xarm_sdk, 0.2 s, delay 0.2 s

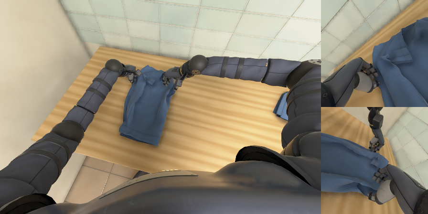R 536 -154 864, -1 0 -100, 77 64 -1, 36, tips 15 21 124, 21 72 125, 4 73 125, -13 73 122, -27 75 109. L 661 41 816, 1 0 -100, -91 41 -1, 7, tips 15 -36 124, 21 -58 125, 4 -58 125, -12 -59 121, -28 -61 109. Base. Head -11 60. Camera 115 -13 1414, 49 -10 -87, -20 -98 0
right.set_servo_cartesian([536.1, -154.3, 863.5, -179.6, -0.1, 129.9])
right.set_gripper_position(320)
right.move_thumb(15.0, 21.4, 124.3)
right.move_index(20.8, 72.5, 125.2)
right.move_middle(4.1, 72.6, 125.0)
right.move_ring(-12.6, 72.6, 121.6)
right.move_little(-27.2, 74.6, 109.1)
left.set_servo_cartesian([660.6, 41.0, 815.8, -179.7, 0.1, -114.0])
left.set_gripper_position(66)
left.move_thumb(15.1, -35.6, 124.5)
left.move_index(21.4, -57.7, 125.1)
left.move_middle(4.1, -58.4, 125.0)
left.move_ring(-12.1, -59.1, 121.2)
left.move_little(-27.9, -60.9, 109.4)
base.move(0.0, 0.0, 0.0)
head.move(-11.5, 60.3)

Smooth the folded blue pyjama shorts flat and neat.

right.set_servo_cartesian([537.8, -142.8, 836.9, -179.7, -0.1, 129.9])
right.set_gripper_position(321)
right.move_thumb(15.1, 21.0, 124.0)
right.move_index(20.7, 72.3, 126.0)
right.move_middle(3.3, 72.5, 125.5)
right.move_ring(-12.7, 72.5, 121.7)
right.move_little(-27.1, 74.4, 109.1)
left.set_servo_cartesian([660.7, 41.0, 811.6, -179.9, 0.1, -114.1])
left.set_gripper_position(84)
left.move_thumb(15.1, -35.3, 123.8)
left.move_index(21.6, -58.9, 125.5)
left.move_middle(4.1, -58.5, 125.0)
left.move_ring(-12.1, -59.0, 121.1)
head.move(-11.4, 60.3)
